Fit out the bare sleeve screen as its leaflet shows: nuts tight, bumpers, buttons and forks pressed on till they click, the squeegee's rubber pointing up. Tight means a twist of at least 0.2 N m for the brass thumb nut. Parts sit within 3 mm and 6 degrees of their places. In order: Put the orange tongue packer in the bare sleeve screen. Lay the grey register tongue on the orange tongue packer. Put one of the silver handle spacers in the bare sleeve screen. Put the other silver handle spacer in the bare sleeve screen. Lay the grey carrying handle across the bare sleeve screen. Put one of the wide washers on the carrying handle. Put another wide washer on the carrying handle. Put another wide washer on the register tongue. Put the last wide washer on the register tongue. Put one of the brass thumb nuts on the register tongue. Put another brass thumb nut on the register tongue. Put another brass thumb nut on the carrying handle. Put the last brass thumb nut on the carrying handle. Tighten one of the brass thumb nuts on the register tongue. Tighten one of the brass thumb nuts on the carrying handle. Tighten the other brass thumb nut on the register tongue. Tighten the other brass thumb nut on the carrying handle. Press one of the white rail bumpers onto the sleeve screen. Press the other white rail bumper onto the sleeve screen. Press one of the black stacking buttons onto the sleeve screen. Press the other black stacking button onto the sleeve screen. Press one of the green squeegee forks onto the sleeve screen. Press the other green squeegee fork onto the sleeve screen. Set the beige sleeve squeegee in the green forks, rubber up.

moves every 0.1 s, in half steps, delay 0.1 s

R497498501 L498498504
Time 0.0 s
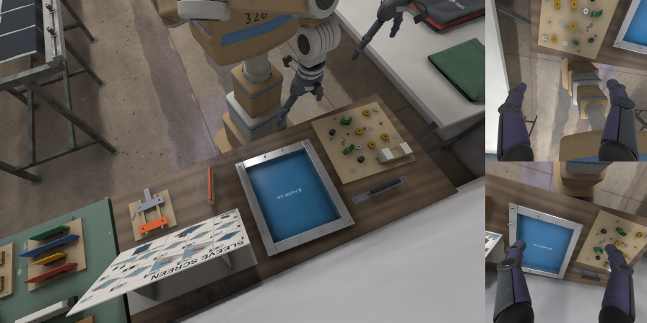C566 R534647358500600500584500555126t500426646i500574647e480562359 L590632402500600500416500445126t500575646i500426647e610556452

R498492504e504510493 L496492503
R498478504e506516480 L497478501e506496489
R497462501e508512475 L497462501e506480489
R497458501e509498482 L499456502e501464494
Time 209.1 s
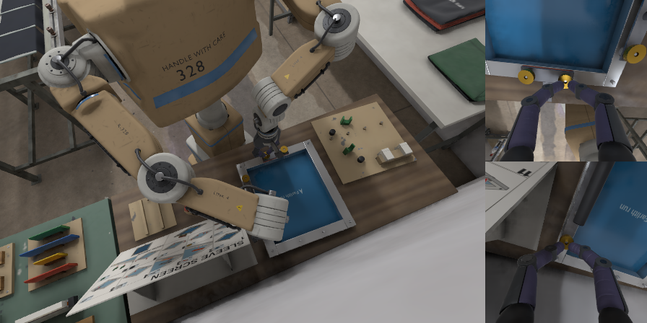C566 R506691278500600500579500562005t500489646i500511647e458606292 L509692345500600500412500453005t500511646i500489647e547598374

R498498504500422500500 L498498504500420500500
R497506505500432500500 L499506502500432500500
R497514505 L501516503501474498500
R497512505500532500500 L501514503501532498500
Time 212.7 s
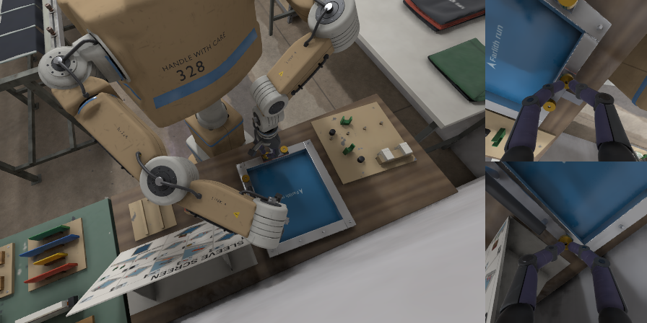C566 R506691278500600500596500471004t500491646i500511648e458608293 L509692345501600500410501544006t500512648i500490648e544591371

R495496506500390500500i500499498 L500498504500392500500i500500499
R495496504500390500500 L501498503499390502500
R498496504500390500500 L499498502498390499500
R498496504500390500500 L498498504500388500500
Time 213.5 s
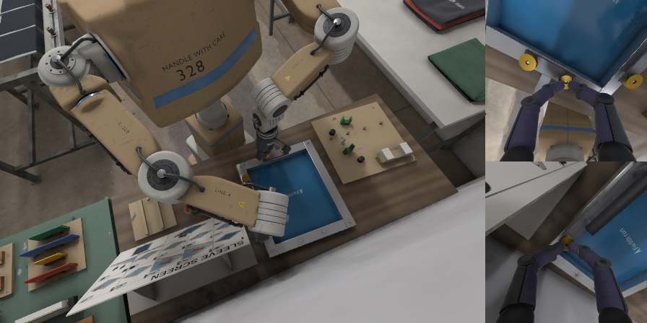C566 R506692278500600500548500588004t500489646i500510646e458606292 L509693345500600500438500422005t500512646i500490646e547600374

R496510503500582500500t500501500 L498512504500582500500i500499501
R495510502500608500500i500502502 L499512502503608499500i500499502
R495510502500614500500i500503502 L498512504503614499500
R495510502500616500500t500502500 L498512504500616500500t500499500
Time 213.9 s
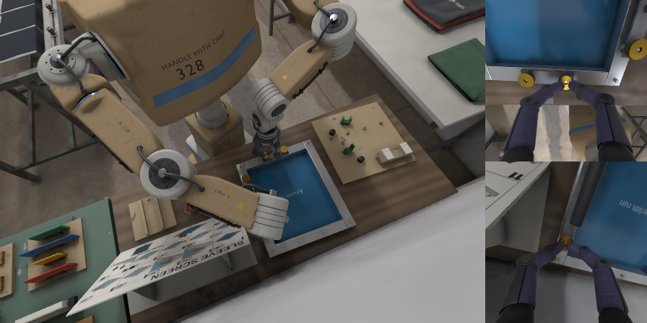C566 R506692278500600500593500538004t500488646i500509645e459608293 L509693345501600500402501479005t500511646i500490645e545596373

R496510503500616500500i500503503 L498512504500616500500
R496510503500614500500 L498512504502614501500i500499503
R495510504500612500500i500504503 L498510504502612501500
R495502504500578500500i500505503 L498502504502578501500
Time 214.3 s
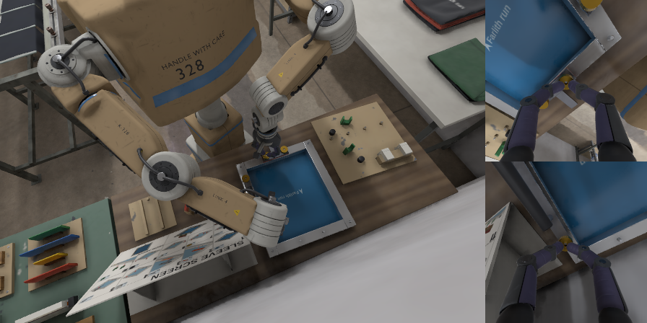C566 R507692278500600499590500456004t500488646i500508646e459609294 L510693345501600499419501558005t500512646i500490646e543590371

R495492504t500503499 L498494504i500498503
R495490504500472500500i500506503 L496492503500472500500
R495492504500420500500 L496494503499422502500i500497502
R495494504500396500500t500499500i500501500 L497496505499398502500i500500499
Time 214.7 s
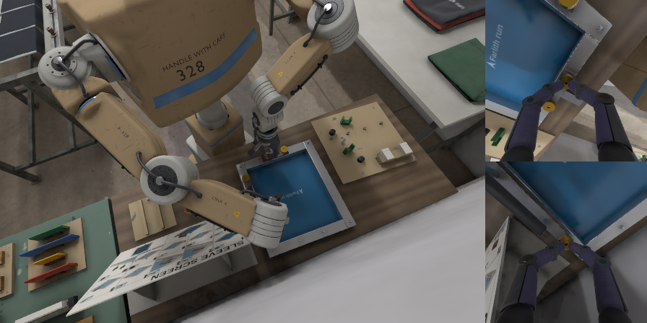C566 R506691278500600500596500472006t500490646i500513648e458609293 L509692345500600500410500544006t500511646i500489648e544591372

R495496504500392500500i500498499 L500496504500390500500
R495496504500390500500i500497498 L500496504500388500500i500501498
R497496505500392500500 L499498502498392499500
R498496504500428500500 L499500502498428499500
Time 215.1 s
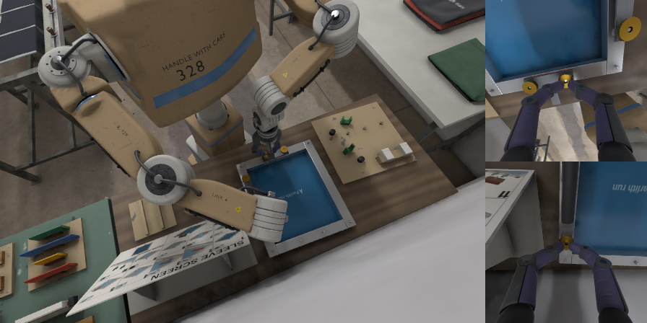C566 R506691278500600500586500551006t500489646i500511647e458607291 L509692345500600500407500464005t500511646i500490647e546596373

R496496503500472500500 L498498504500472500500
L500498504
hold
R497498505500498500500 L499498502500498500500
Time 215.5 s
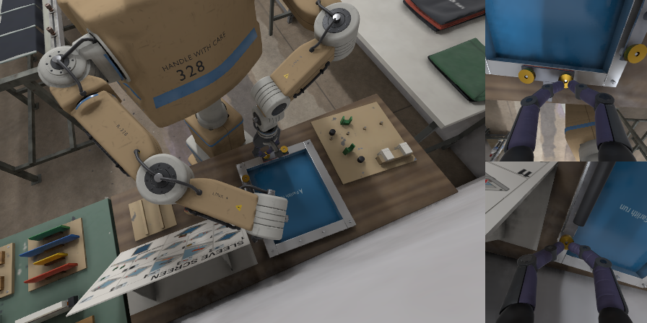C566 R506691278500600500579500561005t500489646i500511647e458606291 L509692346500600500412500453005t500511646i500489647e547597373

R497498505500462500500 L499498502500462500500
R497498505499422502500 L501498503500422500500
R496506503499434502500 L501506503500434500500
R498516504502476501500 L500518504
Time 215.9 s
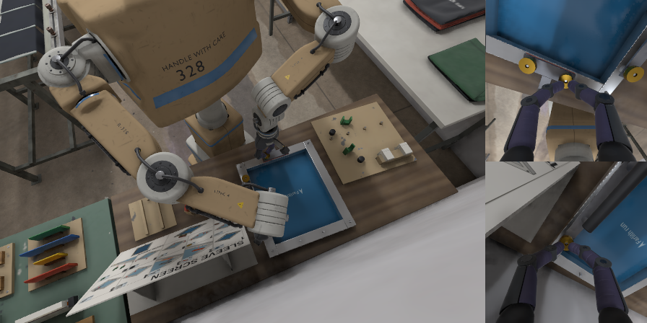C566 R506692278500600500549500587005t500489646i500511646e458606292 L510693345500600500436500423005t500511646i500489647e547600374

R498514504500532500500 L498516504501532498500
R496512503499582502500 L500514504501582498500t500501501
R496512500500608500500 L500514504502608501500
R495512502500614500500i500502502 L500514504502614501500t500502501
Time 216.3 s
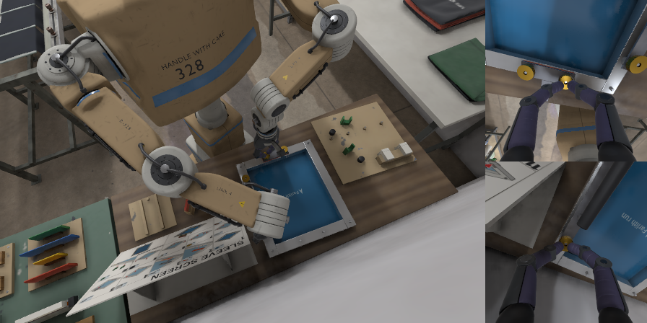C566 R507692278500600500583500556005t500488646i500510645e460607294 L509693345500600500409500459005t500510645i500489646e546598373

R495510502500616500500t500502500i500502503 L500514504503614499500i500501501
R496510503499612502500 L500514504501612498500
R496510503499616502500 L500514504500616500500t500502502
R495510502500612500500t500503500i500503503 L500512504502612501500i500501502
